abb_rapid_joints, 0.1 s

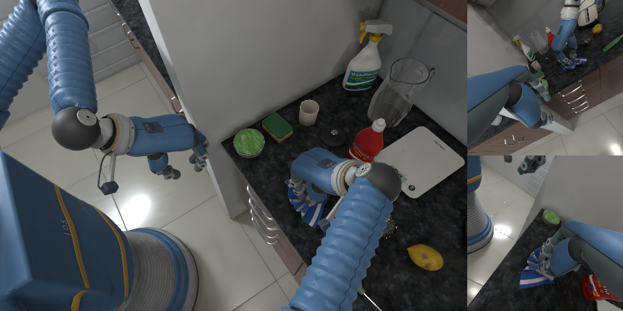R joints 103 36 72 63 -45 -72 -71, 767 -260 38, 0 -7 -100, 0 100 -7, 0, tips 27 63 198, 42 84 200, 11 84 200, -19 69 90. L joints 114 17 91 122 78 94 -76, 499 -46 162, -1 0 -100, -100 0 1, 36, tips 26 -43 198, 42 -105 200, 11 -106 199, -18 -65 107. Torso joints 135. Camera 488 -458 865, 17 46 -87, 85 -52 -10
T_ROB_R: MoveAbsJ [102.6,35.8,71.6,63.2,-45.1,-71.8,-71.3], vmax, fine, tool0;
T_ROB_R: g_MoveTo 0.0;
T_ROB_R: Set_thumb [27.2,62.8,198.4];
T_ROB_R: Set_index [41.8,83.8,199.7];
T_ROB_R: Set_middle [11.5,83.8,200.3];
T_ROB_R: Set_ring [-18.9,69.0,89.9];
T_ROB_L: MoveAbsJ [114.0,17.5,91.3,122.5,78.0,94.4,-75.7], vmax, fine, tool0;
T_ROB_L: g_MoveTo 36.1;
T_ROB_L: Set_thumb [26.4,-43.5,197.9];
T_ROB_L: Set_index [41.6,-105.3,200.1];
T_ROB_L: Set_middle [11.3,-105.6,199.4];
T_ROB_L: Set_ring [-18.4,-64.8,106.8];
Set_torso [134.6];

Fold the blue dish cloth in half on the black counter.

T_ROB_R: MoveAbsJ [101.9,35.8,72.3,63.7,-43.8,-70.6,-71.4], vmax, fine, tool0;
T_ROB_R: Set_thumb [28.2,79.3,193.2];
T_ROB_R: Set_index [39.7,75.8,196.6];
T_ROB_R: Set_middle [10.5,75.1,196.0];
T_ROB_R: Set_ring [-19.1,68.4,90.4];
T_ROB_L: g_MoveTo 36.0;
T_ROB_L: Set_thumb [26.2,-43.1,198.0];
T_ROB_L: Set_middle [11.6,-105.5,199.9];
T_ROB_L: Set_ring [-18.5,-64.8,106.9];
